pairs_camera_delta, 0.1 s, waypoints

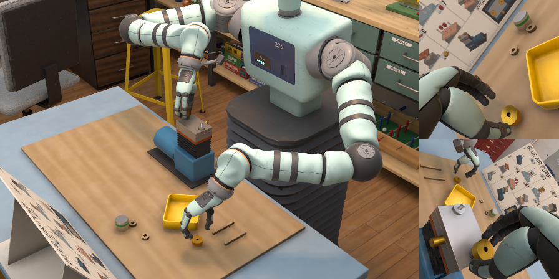R -64 -80 1493, 0 83 56, -37 52 -77, 30, tips 13 18 104, 18 61 105, 3 60 105. L -28 219 1307, -1 83 56, 88 -26 40, 38, tips 12 -14 105, 17 -65 106, 3 -65 105. Base. Camera 1767, 1 -83 -55

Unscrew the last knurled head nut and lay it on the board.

R: position x=+0 y=-2 z=-1 rotation rx=-0.1 ry=+28.9 rz=+19.5 grip=-9 thumb thumb_x=+0 thumb_y=+5 thumb_z=+0 index index_x=+0 index_y=-5 index_z=+0 middle middle_x=+0 middle_y=-5 middle_z=+0 | L: position x=+0 y=+1 z=+0 rotation rx=-0.1 ry=-0.8 rz=-0.3 grip=+1 thumb thumb_x=+0 thumb_y=+0 thumb_z=+0 index index_x=+1 index_y=+0 index_z=+0 middle middle_x=+0 middle_y=+0 middle_z=+0 | base forward=+0 left=+1 turn_left=+0.0
